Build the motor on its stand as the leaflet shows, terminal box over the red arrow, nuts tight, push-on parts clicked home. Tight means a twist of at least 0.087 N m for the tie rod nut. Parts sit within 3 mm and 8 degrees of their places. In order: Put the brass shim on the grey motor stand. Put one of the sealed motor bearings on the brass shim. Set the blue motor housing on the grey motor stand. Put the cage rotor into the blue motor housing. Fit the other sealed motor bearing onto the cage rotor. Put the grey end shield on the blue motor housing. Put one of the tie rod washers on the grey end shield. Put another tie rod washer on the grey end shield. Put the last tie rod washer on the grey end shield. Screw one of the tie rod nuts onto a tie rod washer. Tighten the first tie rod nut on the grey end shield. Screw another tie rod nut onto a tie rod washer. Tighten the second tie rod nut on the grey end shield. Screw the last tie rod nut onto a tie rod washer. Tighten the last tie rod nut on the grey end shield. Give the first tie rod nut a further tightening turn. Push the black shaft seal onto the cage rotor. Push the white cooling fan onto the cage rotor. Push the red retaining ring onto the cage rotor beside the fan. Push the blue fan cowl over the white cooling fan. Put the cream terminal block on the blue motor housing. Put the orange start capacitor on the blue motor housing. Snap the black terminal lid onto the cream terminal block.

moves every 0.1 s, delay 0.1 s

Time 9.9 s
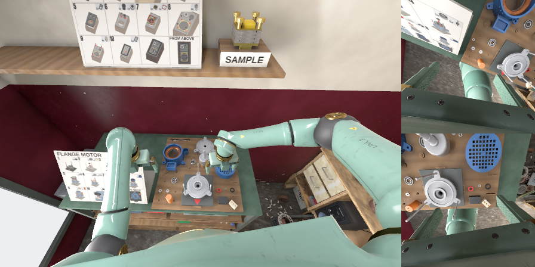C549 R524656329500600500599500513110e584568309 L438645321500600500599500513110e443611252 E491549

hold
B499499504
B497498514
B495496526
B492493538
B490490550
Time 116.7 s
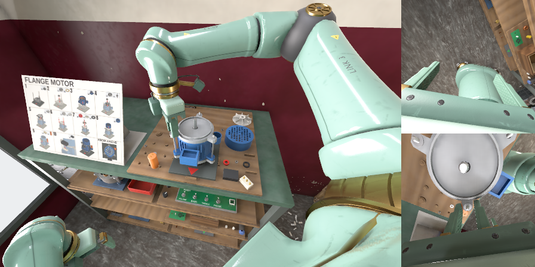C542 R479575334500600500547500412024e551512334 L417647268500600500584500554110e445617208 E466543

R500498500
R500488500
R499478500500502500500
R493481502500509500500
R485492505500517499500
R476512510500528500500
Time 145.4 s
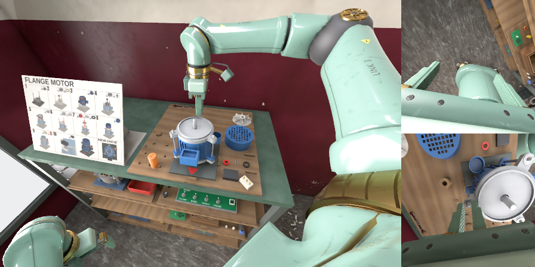C542 R500573358500600501495501400015e567514333 L417647269500600500584500554110e445617208 E466543

R501499499499444500500
R500499500500443500500
R500500500500443500500
R500500499500444500500e498494498
R500501499500444500500
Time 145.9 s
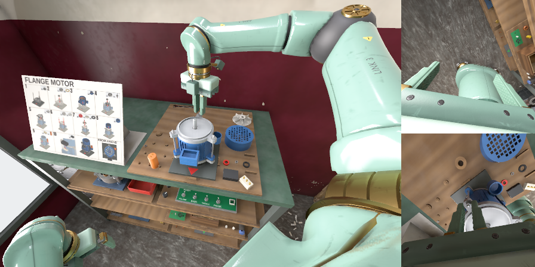C542 R500573358500600500586500450015e567513332 L417647269500600500584500554110e445617208 E466543

R500502500500448500500
R501502500500468499500
R501501500500489499485
R500499499
hold
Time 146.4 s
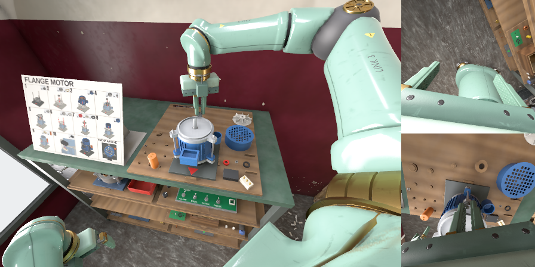C542 R500573358500600501598500520009e567511332 L417646268501600500584500554110e445617208 E466543

hold
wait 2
R500499499500525500500
R500499499500550500500
R500499499500557501500
R500499499501557501500
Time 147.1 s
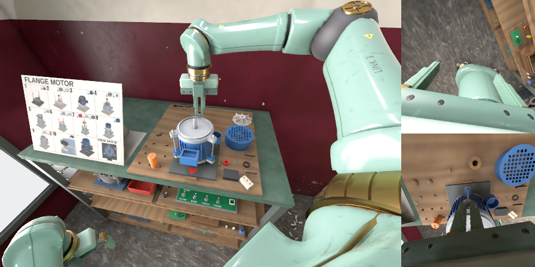C542 R500573358500600500598500481009e567512332 L417646268500600500584500554110e445617208 E466543

R500499499501558500500
R500499499500558500500
R500499499500558501500e500502501
R500499500500558501500
R500499500501557500500
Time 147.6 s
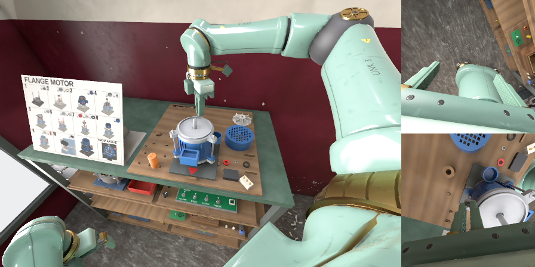C542 R500573358500600500526500403009e567514332 L417646268500600500584500554110e445617208 E466543

R500499500501558500500
R499499500501559500500
R499499500501558500500e501501500
R500499500501558500500
R500499500501558500500
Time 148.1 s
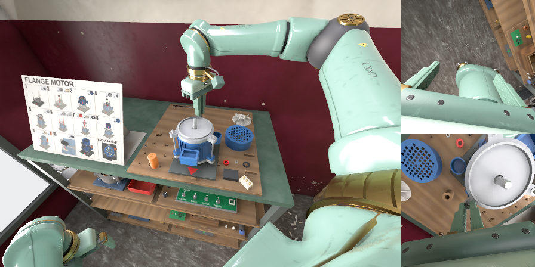C542 R500574358500600500425500434009e568516333 L417647269500600500584500554110e445617208 E466543

R500499500501558500500
R500499501500558500500
R500499501500558500500
R500499501501558500500
R500499500501558500500e501501500
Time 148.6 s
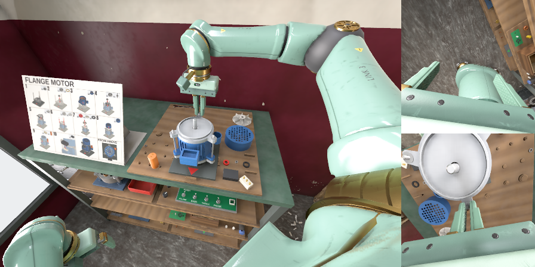C542 R500574358500600500408500539009e568519334 L417647269500600500584500554110e445617208 E466543

R500499500501558500500
R500499500501558500500
R501499500500557500500
R501499500500550500500
R501499500500540500500
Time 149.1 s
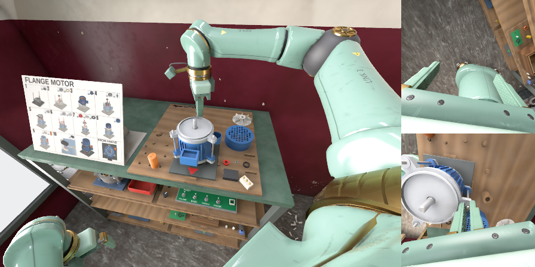C542 R500574358500600500495500600009e568521335 L417647269500600500584500554110e445617208 E466543

R500499500500523500500
R500499500500508500515
R501499500500501500503
R500499498500495500500
R500498498500475500500
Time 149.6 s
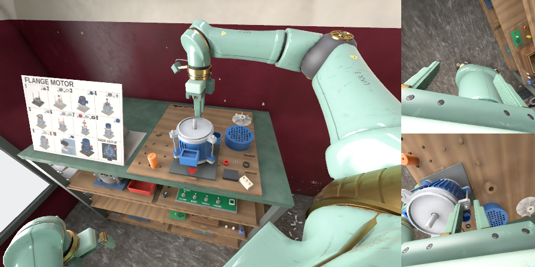C542 R500574358500600500533500594013e568522335 L417647268500600499584500554110e445617208 E466543

R501497499500454500500
R500497500500445500500
R500499499500443500500
R500499499500443500500e498492498
R501500500500444499503
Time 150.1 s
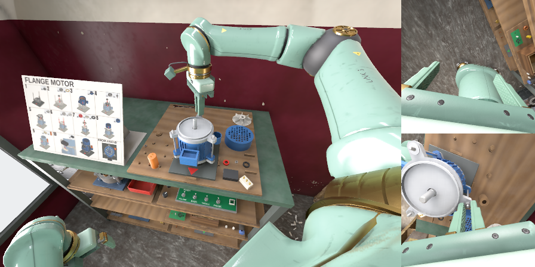C542 R500573358500600500454500589012e568520334 L417647269500600500584500554110e445617208 E466543

R500499500500444500500
R500499499500443500500
R501499499500444500500
R500499500500444500500
R500500500500444500500
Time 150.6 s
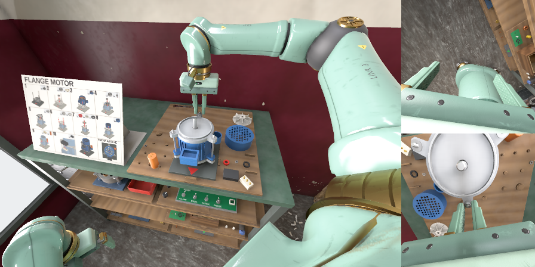C542 R500572358500600500400500501015e568517333 L417646268500600500584500554110e446617208 E466543

R500500499500444500500
R500499499500443500500
R500499500500443500500e499493498
R500499500499444500500
R501499500500444500500
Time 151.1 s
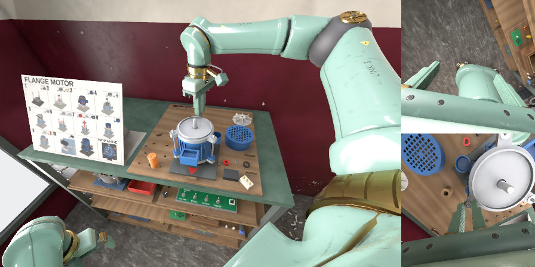C542 R500573358500600500453500411015e568514333 L417646268500600499584500554110e445617208 E466543

R501500500500443500500
R500500499500443500500
R500499499500444500500
R500499500500444500500
R500500500499443500500
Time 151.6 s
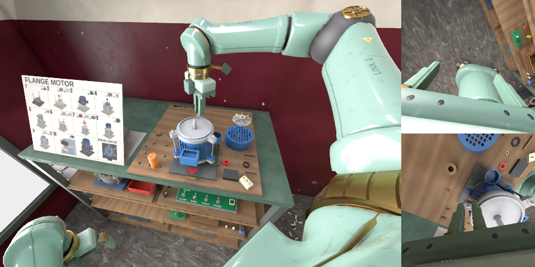C542 R500573358500600501557501418015e568513332 L417647269500600500584500554110e445617208 E466543

R501500499499443499500
R501501499500444499500
R500502499500448500500
R500502500500468500500
R500500500500489500485
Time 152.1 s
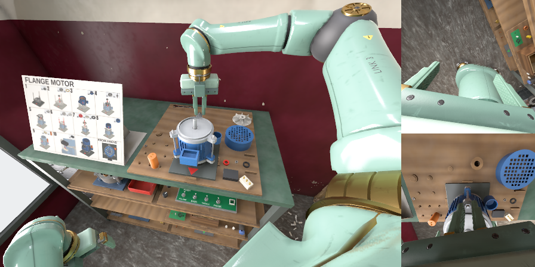C542 R500573358500600500600500510015e567512332 L417647269500600500584500554110e445617208 E466543

hold
hold
hold
hold
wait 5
R500498499500525500500e499497499
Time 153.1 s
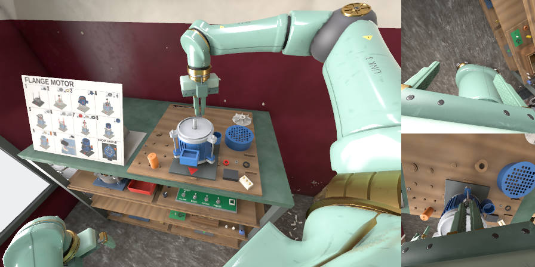C542 R500574358500600500598500519009e567512332 L417647269500600500584500554110e445617208 E466543

R500498499500550500500
R500498499500557500500
R500498499501557500500
R500498499501557500500
R500498499500558500500
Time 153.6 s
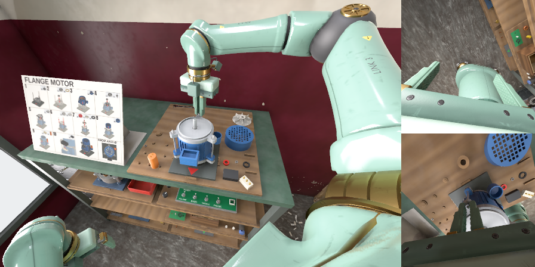C542 R500574358500600500581500441009e567513332 L417647268500600499584500554110e445617208 E466543

R500499499500559501500
R500499500501558500500
R500499500500558500500e500500500
R500499500501556500500
R500499500501547500500
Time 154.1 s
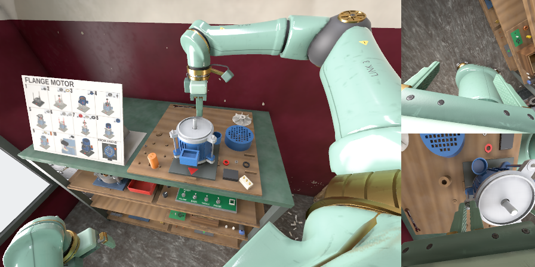C542 R500574358500600500482500402009e567514333 L417647269500600500584500554110e445617208 E466543

R500499500500536500500
R500498500500519500500
R500498500501506500500
hold
hold
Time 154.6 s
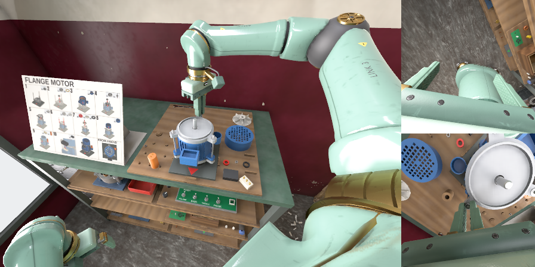C542 R500574358500600500433500426009e568515333 L417647269500600500584500554110e445617208 E466543

R500498500500500500514
R500498500500500500503
R500497499
R499488497
R499479499500498500500
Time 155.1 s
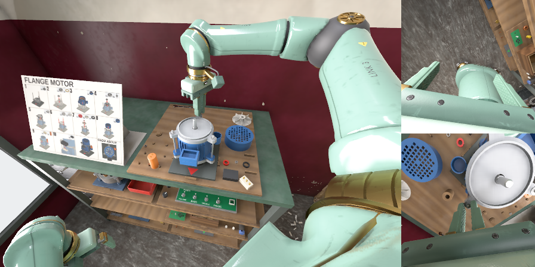C542 R500573358500600500433500426012e567515333 L417647269500600500584500554110e445617208 E466543

R492482499500489500500
R483490499499477499500
R472500498499464498500
R464509498499455497500
R461515498499451497500
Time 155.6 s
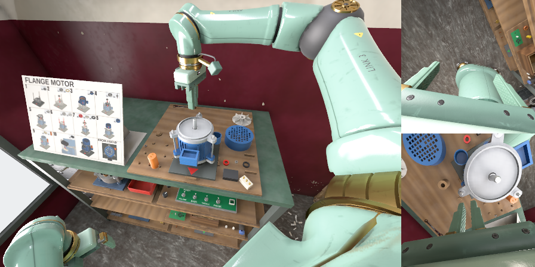C542 R493567358502600500462500408012e559511333 L416647269500600500584500554110e445617208 E466543

R461518497500449498509
R461522497501449498500
R460526498501449498500
R460528498502448498500
R461528498502448499500
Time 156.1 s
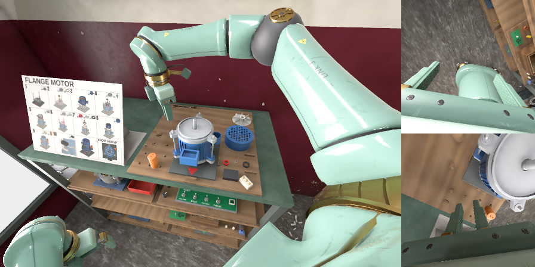C542 R470578357507600504555499416021e535515333 L417647269500600500584500554110e445617208 E466543

R461528498502448500500
R460529498503449500500
R462530499503452501500
R466531499503456501500
R478528500502472501500
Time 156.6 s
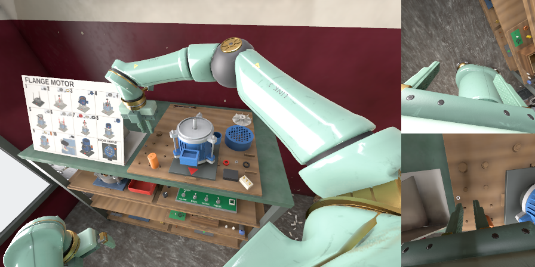C542 R449594357501599512600499499021e516525330 L417647269500600500584500554110e445617208 E466543

R490523501501488501500
R497513502
hold
hold
hold
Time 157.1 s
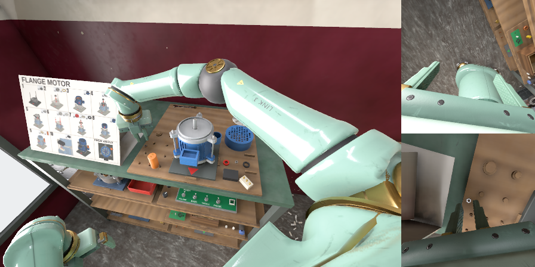C542 R442604357496599514597500526021e511533328 L417647269500600500584500554110e445617208 E466543

R501508501
R500516502
R499519502
R500518501
R500513501
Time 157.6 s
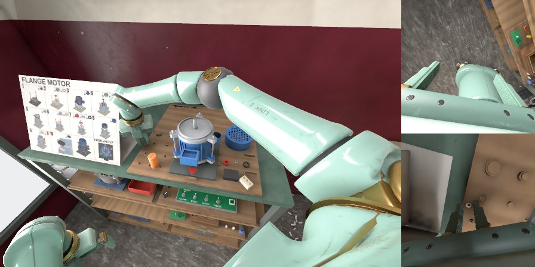C542 R442611358497599514597500526021e510536328 L417647269500600500584500554110e445617208 E466543

R500507501
R500503500
hold
hold
R501500500500500500479
hold
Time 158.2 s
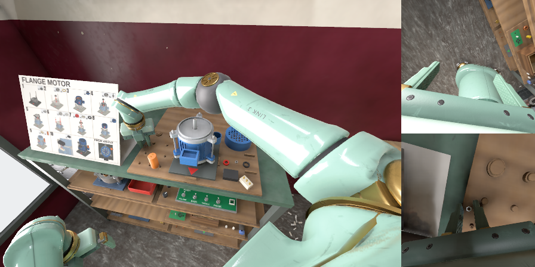C542 R442614359496599514597500526021e509539327 L417647269500600500584500554110e445617208 E466543

hold
R500500500
R500498500
R500488499
R501475497
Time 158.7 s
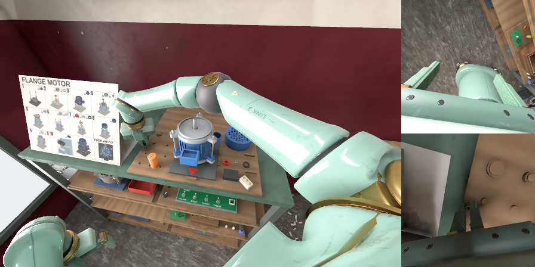C542 R442613359496599514597500526009e509539327 L417647269500600499584500554110e445617208 E466543

R505463494500499500500
R510457491500497500500
R521458486499494499500
R531463481499491499500
R536466479499489499500
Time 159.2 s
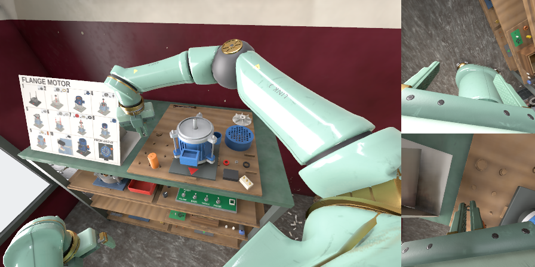C542 R449593353495599514595500532009e518525330 L417647269501600500584500554110e445617208 E466543

R537467479499488499500
R538467478499488499500
R538468478499488499500
R536468479500488499500
R533471480499490499500
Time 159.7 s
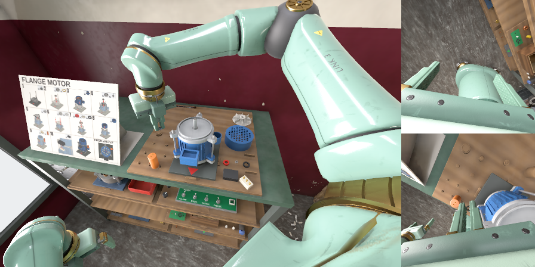C542 R469575341492599513585500553009e542510333 L417647269501600500584500554110e445617208 E466543

R525478485499492499500
R516486491499495499500
R508494495499498499500
R502498498
hold
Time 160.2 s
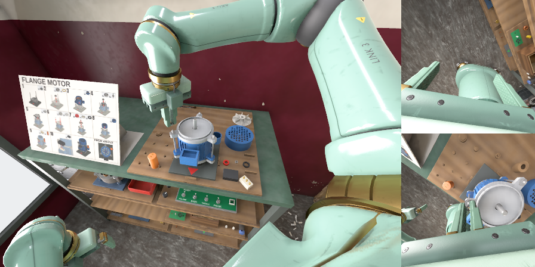C542 R478566335492599511579500561009e554505331 L417647269500600500584500554110e445617208 E466543

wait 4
R501500500
hold
R500500500
hold
hold
R500506499
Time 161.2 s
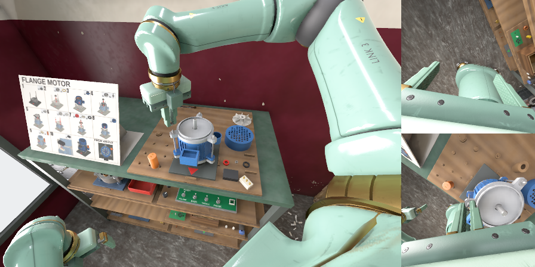C542 R478567336492599511579500561009e554505331 L417647269500600500584500554110e445617208 E466543

R500513498
R501513498
R501510499
R500507500
R500506500
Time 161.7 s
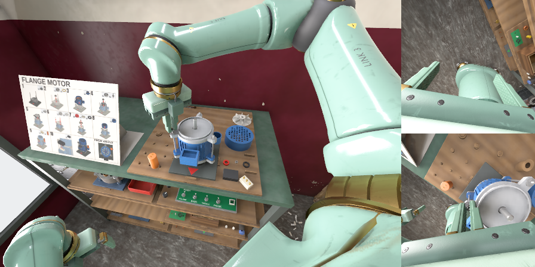C542 R478572335492599511579500561009e554507332 L417647269500600500584500554110e445617208 E466543

hold
hold
R500500500
hold
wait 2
R500500500500500500514
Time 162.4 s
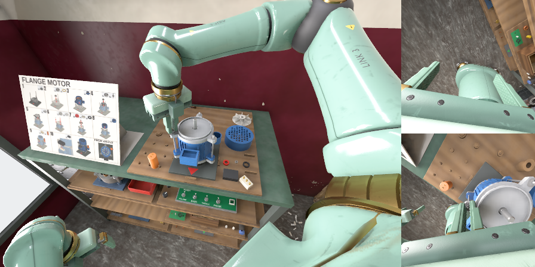C542 R478573335492599511579500561009e554508332 L416647269500600500584500554110e445617208 E466543

R500500500500500500503
R500500500
hold
R500499499500501500500
R501498498499518500500
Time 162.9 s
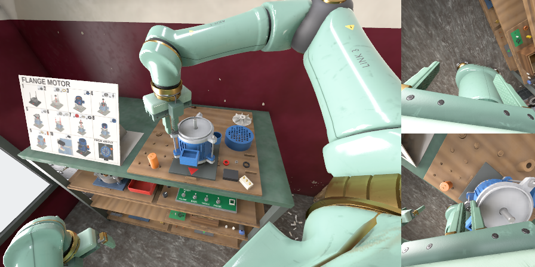C542 R478573335492599511579500561012e554508332 L417647269500600500584500554110e445617208 E466543

R501496498498541499500
R501496498496552498500
R500498497496554499500
R500499498496554501500
R501499499496554502503
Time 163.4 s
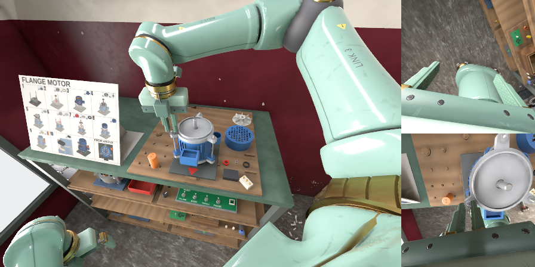C542 R479572334501600507599500483012e550507332 L417647269500600500584500554110e445617208 E466543

R502500499496555502500
R501500499497554503500
R500501499499554503500
R501503500500552501500
R500502500500535500500e500500500
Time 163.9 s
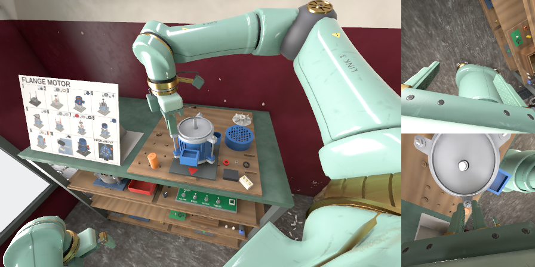C542 R479572334500600501535501406015e551511334 L417647269500600500584500554110e445617208 E466543

R500501499500514500485
hold
hold
hold
hold
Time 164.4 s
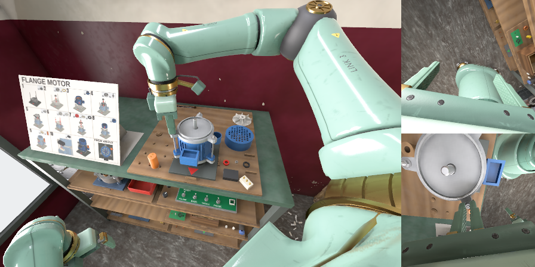C542 R479573334500600501513501401009e551511334 L417647269500600500584500554110e445617208 E466543

hold
R500499499500524500500
R500500499500549500500
R500500499500557500500
R500500499500559500500
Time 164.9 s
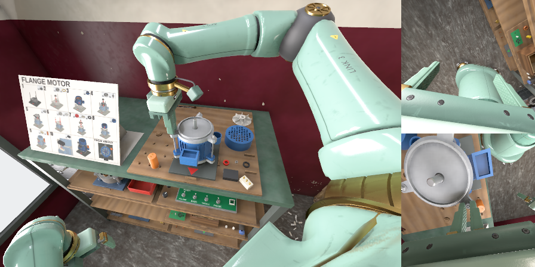C542 R479573334500600500466500406009e550512334 L417647269500600500584500554110e445617208 E466543

R500500499500558500500
R500500498500557500500
R500500498500558500500
R500500498500558500500
R500500498500558500500
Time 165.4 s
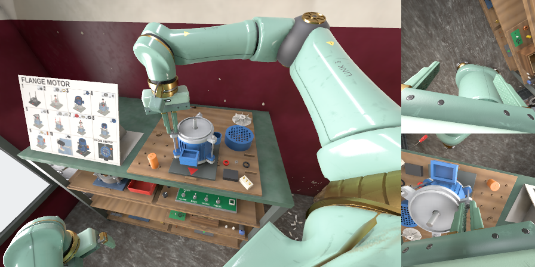C542 R479573334500600500400500490009e551515335 L417647268500600499584500554110e445617208 E466543

R500500498500557500500
R499499498500552500500
R499499498500543500500e499501500
R499499498500525500500
R499499498500509500515
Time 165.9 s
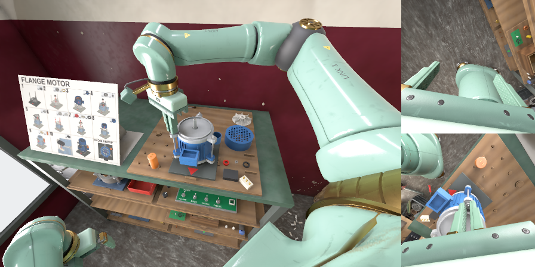C542 R479573334500600501434500575009e551517336 L416647268500600499584500554110e445617208 E466543

R499499498500501500503
R499499498499496501500
R500498500499478500500
R501497501500458500500
R500497500500450500500
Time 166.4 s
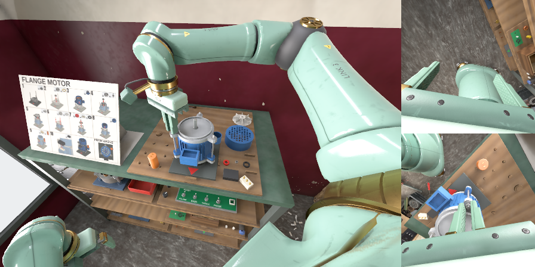C542 R479572334500600500420500560012e551517336 L417647268500600500584500554110e445617208 E466543

R500498499500449500500
R500500499500450500500
R500500500500449500503
R501499500500449500500
R501499499500450500500
